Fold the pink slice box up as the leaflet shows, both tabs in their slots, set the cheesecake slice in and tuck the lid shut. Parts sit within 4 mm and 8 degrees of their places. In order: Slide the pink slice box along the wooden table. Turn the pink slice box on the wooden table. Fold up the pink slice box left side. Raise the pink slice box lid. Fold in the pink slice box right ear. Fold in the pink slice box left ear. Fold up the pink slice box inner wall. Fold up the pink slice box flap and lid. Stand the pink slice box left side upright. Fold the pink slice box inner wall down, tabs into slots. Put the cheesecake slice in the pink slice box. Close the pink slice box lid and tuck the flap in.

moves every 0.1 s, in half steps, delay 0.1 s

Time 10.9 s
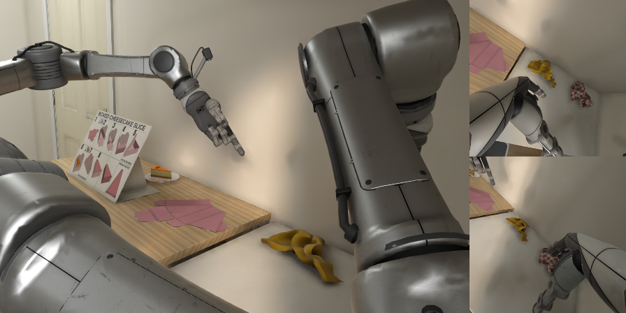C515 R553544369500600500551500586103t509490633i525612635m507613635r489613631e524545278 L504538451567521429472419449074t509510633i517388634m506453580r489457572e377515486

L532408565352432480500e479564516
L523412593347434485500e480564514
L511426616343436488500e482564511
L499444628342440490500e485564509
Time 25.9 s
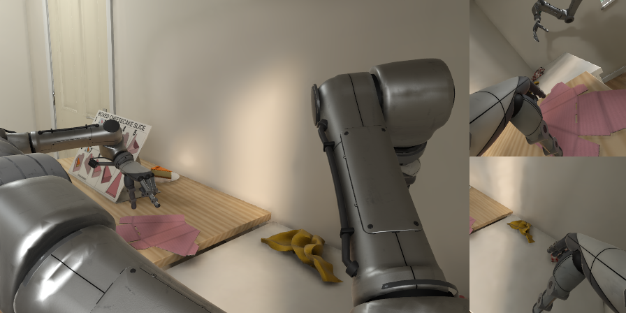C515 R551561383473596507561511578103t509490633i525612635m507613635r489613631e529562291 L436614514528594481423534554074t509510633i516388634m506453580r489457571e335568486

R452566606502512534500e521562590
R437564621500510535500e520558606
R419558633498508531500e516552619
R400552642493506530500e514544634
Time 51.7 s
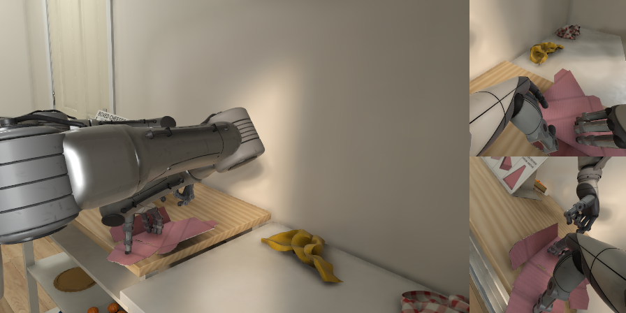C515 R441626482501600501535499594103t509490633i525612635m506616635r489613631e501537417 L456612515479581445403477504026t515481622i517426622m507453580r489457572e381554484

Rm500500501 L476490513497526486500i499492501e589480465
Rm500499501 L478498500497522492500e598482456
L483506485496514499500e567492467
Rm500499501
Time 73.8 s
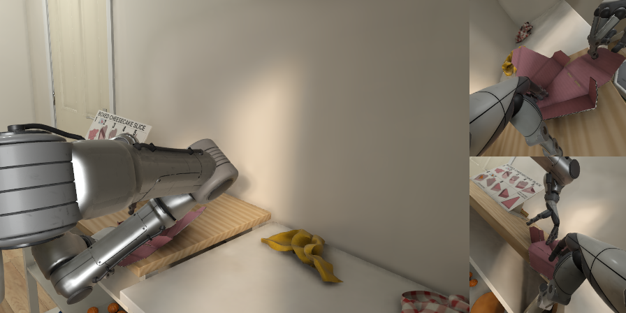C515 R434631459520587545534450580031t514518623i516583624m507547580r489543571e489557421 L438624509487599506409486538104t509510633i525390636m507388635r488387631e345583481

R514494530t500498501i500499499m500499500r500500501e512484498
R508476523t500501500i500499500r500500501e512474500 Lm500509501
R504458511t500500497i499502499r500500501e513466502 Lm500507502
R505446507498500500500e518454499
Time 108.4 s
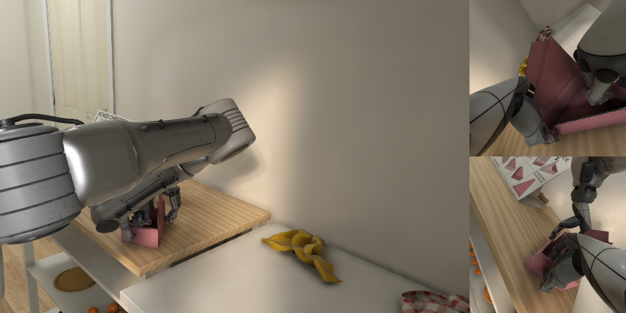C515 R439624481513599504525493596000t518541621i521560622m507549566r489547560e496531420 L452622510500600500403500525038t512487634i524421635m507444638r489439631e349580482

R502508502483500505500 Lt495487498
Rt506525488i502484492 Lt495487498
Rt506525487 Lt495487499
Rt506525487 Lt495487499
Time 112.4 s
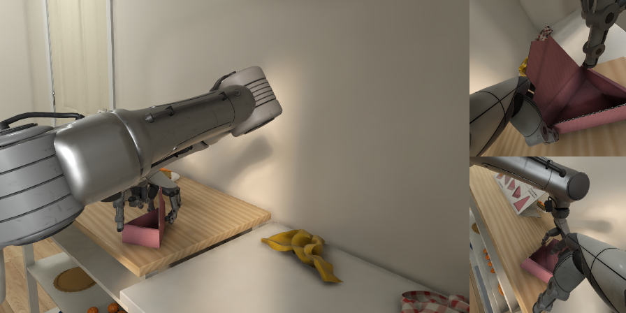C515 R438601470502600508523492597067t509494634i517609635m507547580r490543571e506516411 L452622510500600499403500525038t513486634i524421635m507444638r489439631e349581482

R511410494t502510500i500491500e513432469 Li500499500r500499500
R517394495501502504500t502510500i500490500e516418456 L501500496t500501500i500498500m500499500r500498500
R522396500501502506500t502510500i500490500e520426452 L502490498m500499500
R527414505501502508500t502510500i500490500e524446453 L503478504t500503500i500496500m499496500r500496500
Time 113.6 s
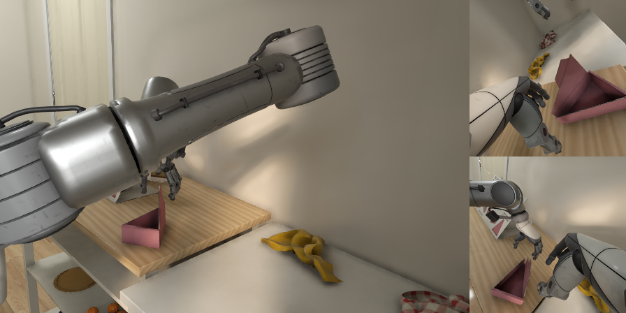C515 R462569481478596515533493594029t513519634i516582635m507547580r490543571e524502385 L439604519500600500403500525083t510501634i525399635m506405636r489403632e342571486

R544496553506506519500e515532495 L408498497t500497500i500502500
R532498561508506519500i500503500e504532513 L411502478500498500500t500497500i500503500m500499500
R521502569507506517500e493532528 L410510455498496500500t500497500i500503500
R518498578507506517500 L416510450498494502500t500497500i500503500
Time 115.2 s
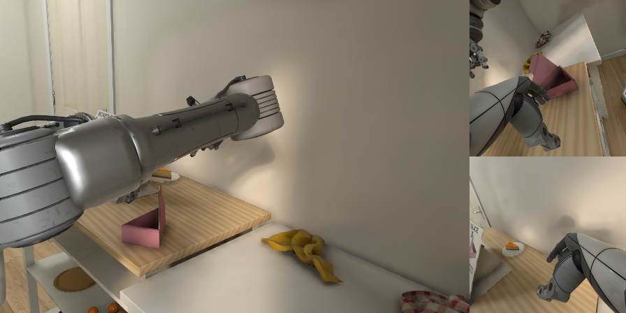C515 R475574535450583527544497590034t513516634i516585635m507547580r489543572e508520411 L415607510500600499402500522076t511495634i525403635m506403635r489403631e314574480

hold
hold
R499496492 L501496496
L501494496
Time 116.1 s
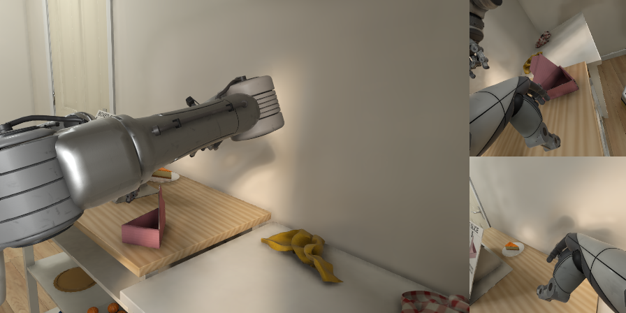C515 R475574535451583527544497590034t513516634i516585635m507547580r489543572e508520411 L415606510500600499402500522076t511495634i525403635m506404635r489403631e314574480

Lt499504501i498495501m499517494r499509499
Lt499509500i495489500m499540476r499536487
Lt498513499i493490500m500544457r500552461
Lt498511498i494491498m501530455r501541446
Lt499507499m501511469r501518460
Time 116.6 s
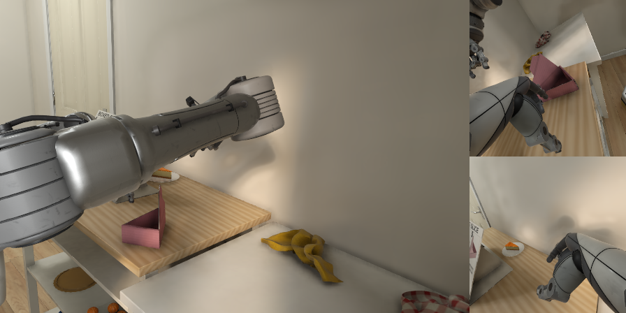C515 R475574535451583527544497590034t513516634i516585635m507547580r489543572e508520411 L415606510500600499402500522071t509507633i518390635m506451594r488455594e314574480

Lm501502487r501503481
Lm500500496r501500493
Lm500500499r500499495
R501498494 L501498496
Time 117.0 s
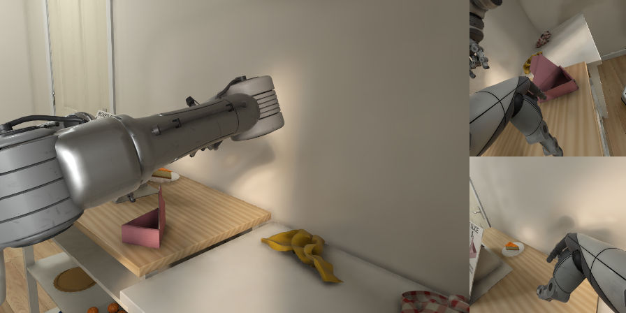C515 R475574535451583527544497590034t513516634i516586635m507547580r489543572e508520411 L415606510500600499402500522071t509510633i517393636m506453581r489458574e314574480

R502498491 L503498495
R504498491 L505498493 B501501501
R506498489 L506498491 B502502502
R508498486e504496497 L508498490 B502503503
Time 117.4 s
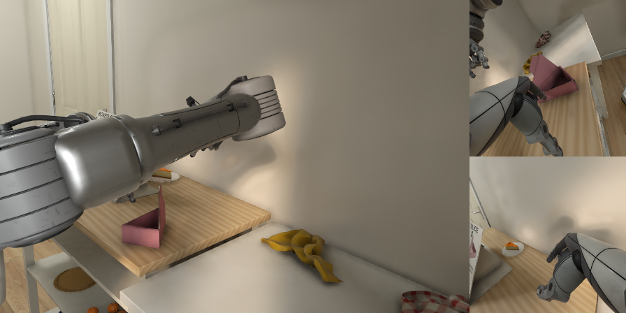C515 R475574534450583527544497590034t513516634i516586635m507547580r489543572e509520411 L415606510500600499402500522071t509510633i517393636m506453581r489457572e314574480

R509498484500502500500 L510498490500502500500 B502504503
R513496481 L514498485 B503505503
R517500479 L515498481500502500500 B504505504
R519500478500502500500 L517498481500502500500 B504505505
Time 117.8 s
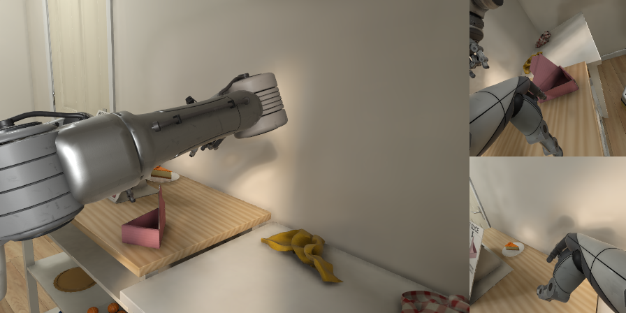C515 R475573534451583527544497590034t513516634i516585635m507547580r489543572e510519411 L415606510500600499402500522071t509510633i517393636m506453581r489457572e314574482

R520498476 L519498481 B505506505
R520496472500502502500 L519498481502502500500 B505507505
R521496470500502502500 L521498478502504500500 B505508506
R523500468500502500500 L523498476 B505508507
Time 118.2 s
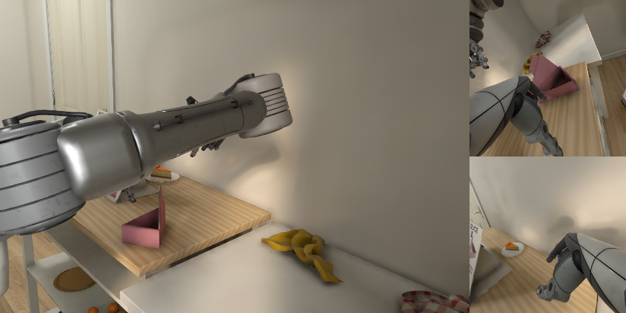C515 R475574534450582527544497590034t513516634i516585635m507547580r489543572e513519411 L415606510500600500402500522071t509510633i517393636m506453581r489457572e313575484

R525498466500502500500e519494479 L524496474 B506509508
R529500465498504500500 L526498474500502500500 B507510508
R531498465 L526498472500504500500 B507510508
R529500464500502500500 L528498470 B508510508
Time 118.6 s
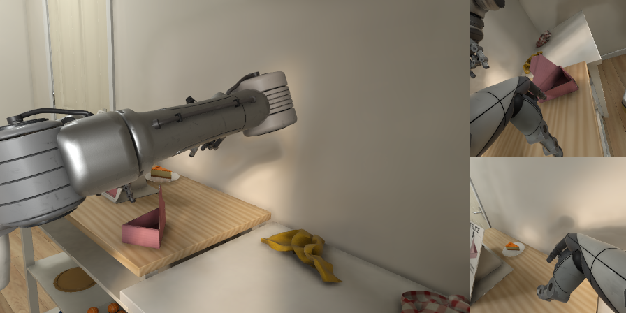C515 R475573534450583527544497590034t513516634i516585635m507547580r489543572e514518412 L415606510499600500402499522071t509510633i517393636m506453581r489457572e311577487

R533500459500504500500 L530498468500504500500 B508511509
R537498457 L532498468500504500500 B508512509
R535498458500504500500 L532498468500504498500 B508512510
R533498456e526496463 L532498466500504498500 B509512510
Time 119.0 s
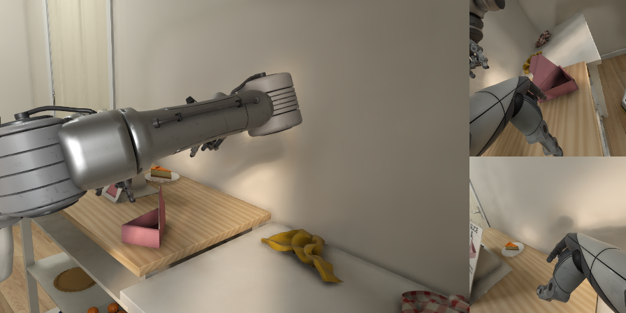C515 R475573534451583527544497590034t513516634i516585635m507547580r489543572e517518413 L415606510499600500402499522071t509510633i517393636m506453581r489457572e310578491

R535500454500504500500e524494463 L534498464500504500500 B509513511
R540500454500504500500 L537498464500506500500 B509513511
R540500452498504500500 L537498463 B509513511
R540496453500504500500 L537498461500504500500 B510514511
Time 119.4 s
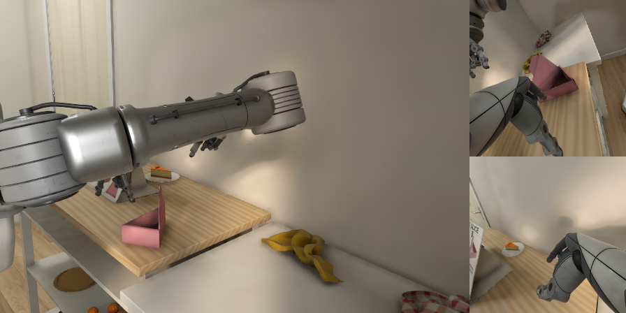C515 R475574534451583527544496590034t513516634i516585635m507547580r489543572e519518414 L415606510500600500403500522071t509510633i517393636m506453581r489457572e309580496

R540498451500504502500 L537498461500504500500 B510515512
R541500451498504502500 L538498461500506500500 B510515512
R539500452498504500500 L538500462500506500500 B510514512
R544498448500504500500e520492453 L540498458 B511514512
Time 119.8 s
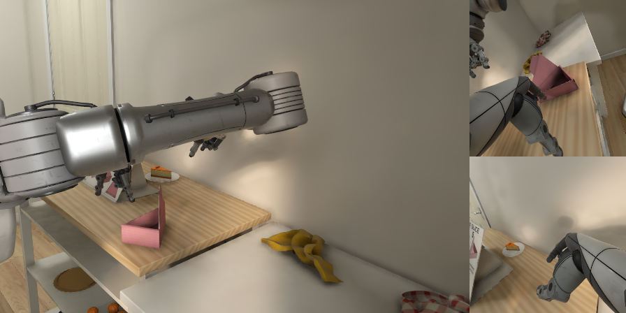C515 R475573534450582527544497590034t513516634i516586635m507547580r489543572e519517414 L414606510499600500403499522071t509510633i517393636m506453581r489457572e309581501

R544498448500504500500e520490451 L540498458500504498500 B511515512
R544498449500504500500 L541498459500506498500 B511515512
R541498449500504500500 L539498461500506500500 B510515512
R543500447500504500500 L537500459500504500500 B510515513
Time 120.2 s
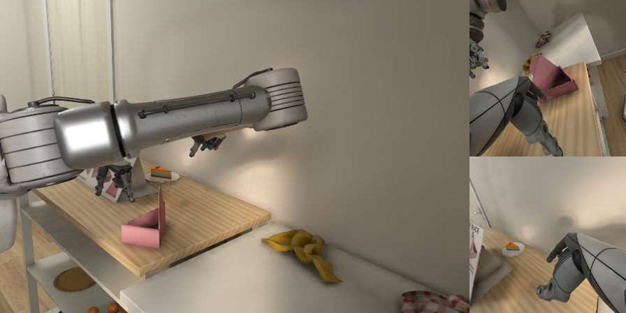C515 R475573534450582527544497590034t513516634i516585635m507547580r489543572e519516414 L415606510500600500403500522071t509510633i517393636m506453581r489457572e308583505

R544500448498506500500 L540498460500504500500 B510516513
R542498448 L538498460500506498500 B511515512
R543498451500504500500 L539498461500506498500 B511515512
R543498449500504500500 L539498459500504500500 B511515512
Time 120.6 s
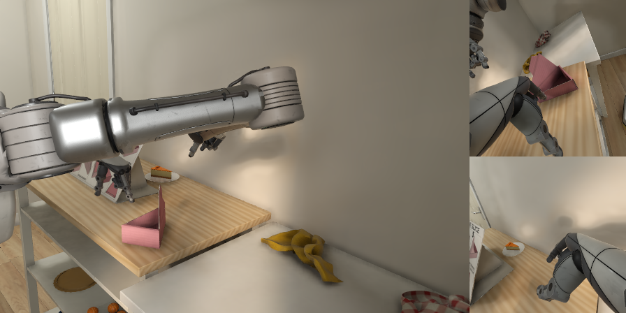C515 R475573534450582527544497590034t513516634i516585635m507547580r489543572e517515414 L414606510500600499403500522071t509510633i517393636m506453581r489457572e308584510

R542500449498506500500 L539498459500504500500 B510515512
R540498450e506486452 L536498459500504500500 B510515512
R538498450500504500500e504486452 L536498462500506498500 B510515512
R537496452500504500500 L536498462500506498500 B510514512
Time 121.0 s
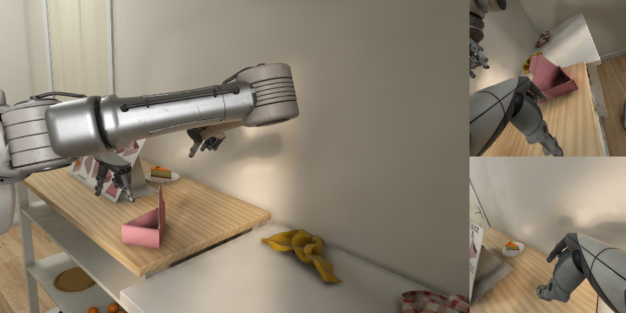C515 R474574534450582527544497590034t513516634i516585635m507547580r489543572e513513413 L414606510499600500402500522071t509510633i517393636m506453581r489457572e308585514

R539498452500504500500 L537498462 B510514512
R539498455500504500500 L535498462500504500500 B510514511
R538498453500504500500 L533498465500504500500 B510514511
R534498455498504500500 L531498465500504500500 B509513511
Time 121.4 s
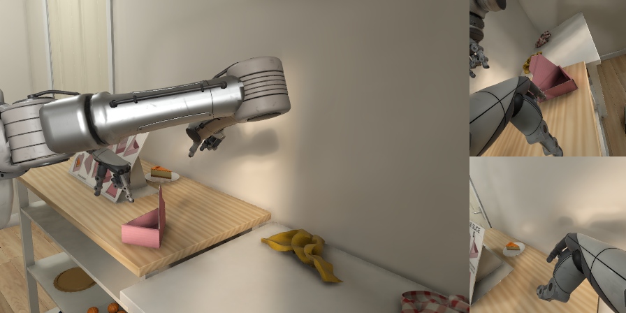C515 R474573534450582527544497590034t513516634i516585635m507547580r489543572e509512413 L414606510499600499402499522071t509510633i517393636m506453581r489457572e307586517

R534500457498504500500 L532498465500504498500 B509513511
R532498459500504500500 L532498467500504498500 B509512510
R531498459500504500500 L530498469500504500500 B508512509
R531498461500504498500 L528498469500504500500 B508511509
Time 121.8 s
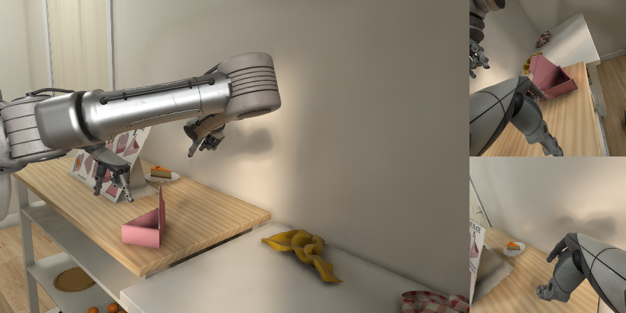C515 R474574534450582527544497590034t513516634i516585635m507547580r489543572e505511412 L413606510500600499402500522071t509510633i517393636m506453581r489457572e307586520

R531498462 L528498469500504498500 B508511509
R527498463500502500500 L526498471500504498500 B507510509
R525498467500504500500 L524498475 B506510508
R523498469 L522498475500504500500 B507509508
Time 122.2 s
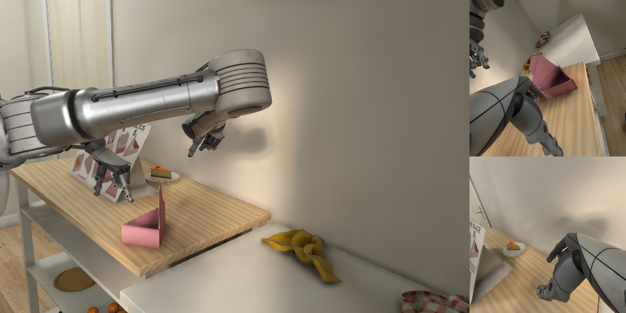C515 R474574534450582527544497590034t513516634i516585635m507547580r489543572e501510412 L413606510500600499402500522071t509510633i517393636m506453581r489457572e307586522

R523498469500502500500 L520498475 B507509507
R522500473498502500500 L520498479 B506508506
R520498475 L520498479500502500500 B505508506
R516496476500502500500 L515498480 B504507506
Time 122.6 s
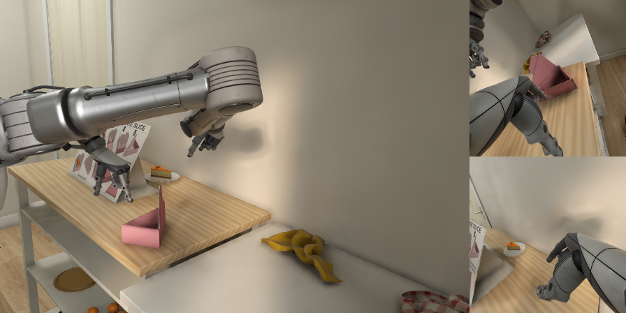C515 R474574534450583527544497590034t513516634i516585635m507547580r489543572e497509412 L413606510499600499402500522071t509510633i517393636m506453581r489457572e307586523

R514496478 L513498482502502498500 B504506505
R512498480500502500500 L511498484502502498500 B504505504
R511498482 L510498488 B504505504
R511500486500502500500 L510498490500502500500 B503504504
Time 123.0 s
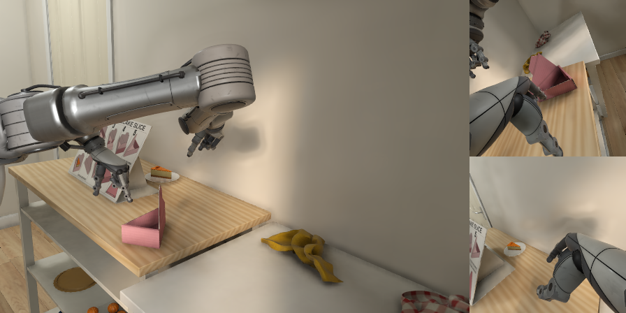C515 R473574534450582527544497590034t513516634i516585635m507547580r489543572e494508412 L413606510500600500402500522071t509510633i517393636m506453581r489457572e307586524

R506498489 L506498491 B502503503
R504498489 L504498491 B502503502
R502496490 L503498493
R499496494 L501498494
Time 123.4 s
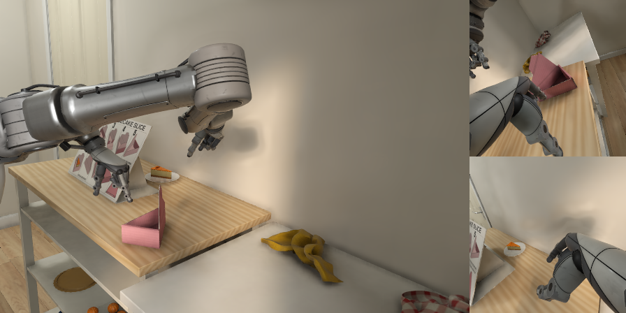C515 R473574534450582527544497590034t513516634i516585635m507547580r489543572e493508412 L413606510500600500402500522071t509510633i517393636m506453581r489457572e306585524

R498498498
hold
hold
hold
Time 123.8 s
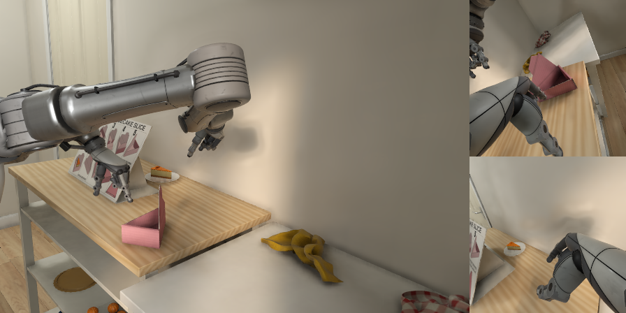C515 R473574534450582527544497590034t513516634i516585635m507547580r489543572e493508412 L413606510500600500402500522071t509510633i517393636m506453581r489457572e307585524

R496508522502500502500
R494518550503502507500
R488532583502502509500
R480540604502504511500
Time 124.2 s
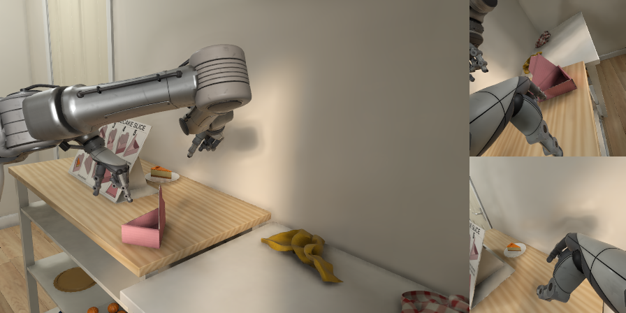C515 R473576541448580528544498590034t513516634i516585635m507547580r489543572e494510422 L413606510500600500402500522071t509510633i517393636m506453581r489457572e307585524

R474546613504504511500
R472544613504504511500
R469540610504504509500
R463540609505504507500
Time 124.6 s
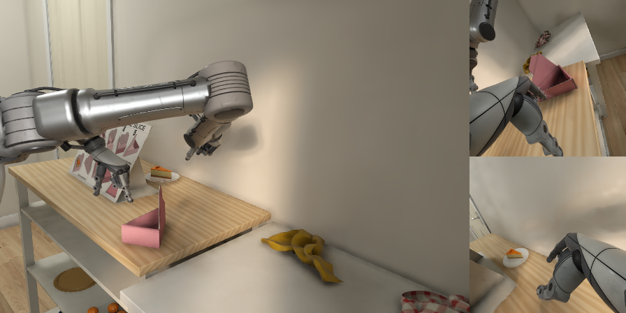C515 R468586564442576529545500589034t513516634i516585635m507547580r489543572e495520445 L413606510500600500402500522071t509510633i517393636m506453581r489457572e307585524

R457542606
R453544605
R447540604502502500500e459558608
R442540599e451556605
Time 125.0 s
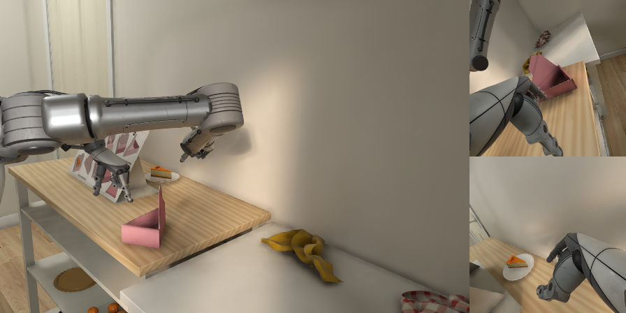C515 R459595586440574531546501589034t513516634i516585635m507547580r489543572e489532466 L413606510500600500402500522071t509510633i517393636m506453581r489457572e307586524

R434538597e444558601
R429540596e434560599
R425538594e426558598
R430534586e422546589
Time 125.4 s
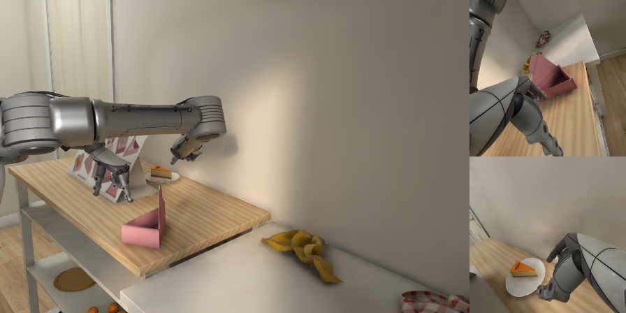C515 R446604606439573531546501589034t513516634i516585635m507547580r489543572e477541486 L413606510500600500402500522071t509510633i517393636m506453581r489457572e307585524

R450524560e439532564
R474508532e463518536
R490498508e483510515
Re490506508
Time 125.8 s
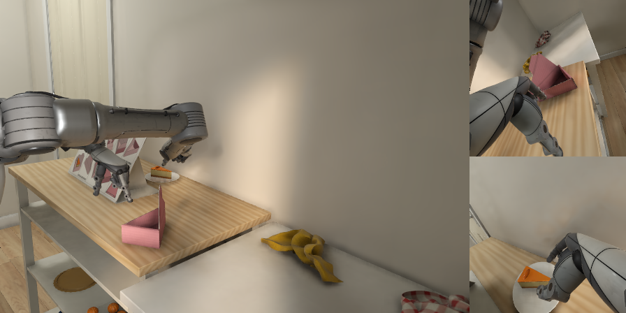C515 R437609617440573531546501589034t513516634i516585635m507547580r489543572e469545494 L413606510500600500402500522071t509510633i517393636m506453581r489457572e307586524

hold
hold
hold
hold
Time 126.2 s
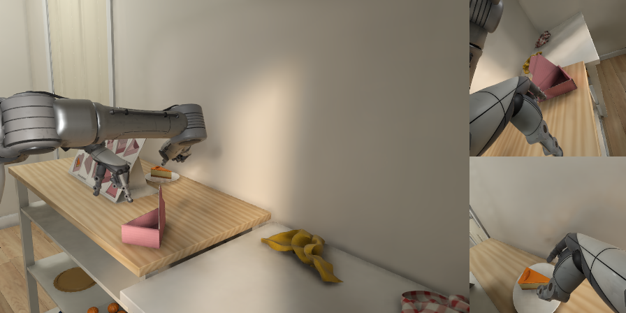C515 R437609617440573532547500588034t513516634i516585635m507547580r489543572e469546494 L413606510500600500402500522071t509510633i517393636m506453581r489457572e307586524

R494498497
hold
R493498497
hold
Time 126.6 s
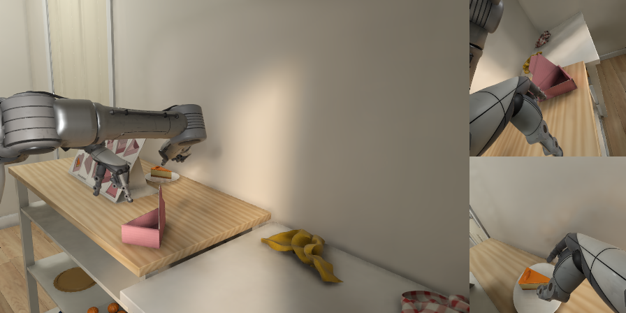C515 R437609618440573532547500588034t513516634i516585635m507547580r489543572e469546494 L413606510500600500402500522071t509510633i517393636m506453581r489457572e307586524

hold
hold
R484514511
R469528525
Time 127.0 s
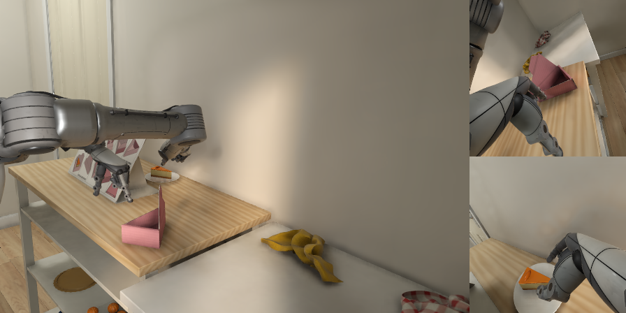C515 R436610618440573532547500588034t513516634i516585635m507547580r489543572e467547495 L413606510500600500402500522071t509510633i517393636m506453581r489457572e307586524

R462536527
R467532524
R472530517
R475524514
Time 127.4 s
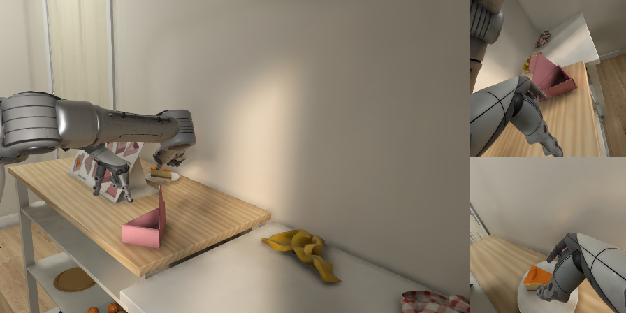C515 R430617624440573531546500589034t513516634i516585635m507547580r489543572e459552501 L413606510500600500402500522071t509510633i517393636m506453581r489457572e307585524

R478522510
R478518510
R483512505
R488504500
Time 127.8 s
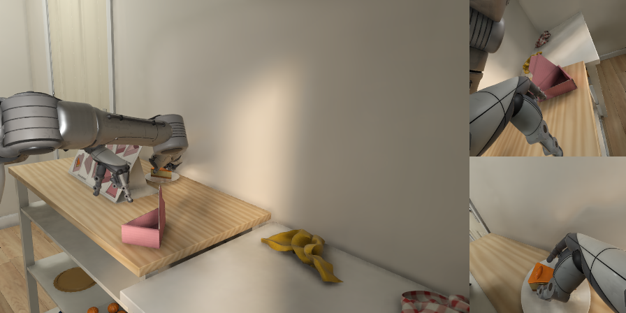C515 R426621627440573531547500588034t513516634i516585635m507547580r490543571e454555504 L413606510500600500402500522071t509510633i517393636m506453581r489457572e307585524

L498498498
hold
hold
hold
Rt501504500i500497500
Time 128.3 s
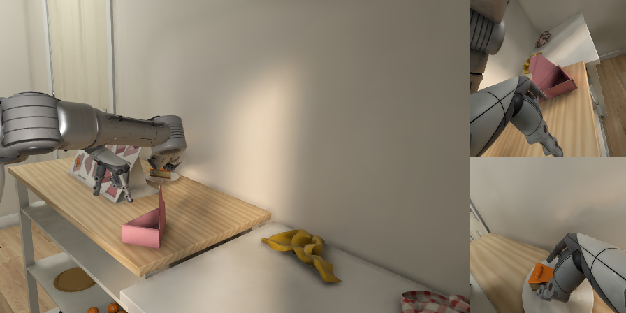C515 R426621627440574532547500588033t513517634i516585635m507547580r490543571e454556504 L413606510500600500402500522071t509510633i517393636m506453581r489457572e307585524

Rt501507500i500493500
Rt502510500i500490500
Rt500498500i500489500
Ri500489500
Ri500489500
